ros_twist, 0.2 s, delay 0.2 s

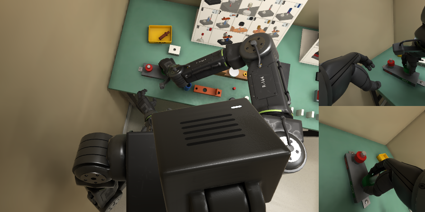R 435 29 53, 1 1 -100, 90 43 1, 29, tips 11 16 105, 20 58 105, 5 58 105, -9 36 47, -18 35 43. L 297 102 118, 55 -18 -82, -60 -76 -23, 39, tips 12 -13 104, 20 -66 105, 5 -65 105, -9 -34 56, -18 -33 50. Base. Camera 119 62 1004, 15 0 -99, -2 -100 0

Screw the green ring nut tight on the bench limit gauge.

right_twist: {linear: {x: -0.003, y: -0.001, z: -0.001}, angular: {x: -0.03, y: 0.01, z: -0.33}}
right_gripper: {position: 0.014}
right_thumb: {thumb_x: -0.007, thumb_y: -0.018, thumb_z: 0.010}
right_index: {index_x: 0.005, index_y: 0.010, index_z: 0.002}
right_middle: {middle_x: 0.000, middle_y: 0.007, middle_z: 0.005}
right_ring: {ring_x: 0.000, ring_y: 0.000, ring_z: 0.000}
right_little: {little_x: 0.000, little_y: 0.000, little_z: 0.000}
left_twist: {linear: {x: 0.001, y: 0.005, z: -0.001}, angular: {x: 0.00, y: 0.00, z: 0.00}}
left_gripper: {position: 0.040}
left_thumb: {thumb_x: 0.000, thumb_y: 0.000, thumb_z: 0.000}
left_index: {index_x: 0.000, index_y: 0.000, index_z: 0.000}
left_middle: {middle_x: 0.000, middle_y: 0.000, middle_z: 0.000}
left_ring: {ring_x: 0.000, ring_y: 0.000, ring_z: 0.000}
left_little: {little_x: 0.000, little_y: 0.000, little_z: 0.000}
cmd_vel: {linear: {x: 0.000, y: 0.000}, angular: {z: 0.00}}
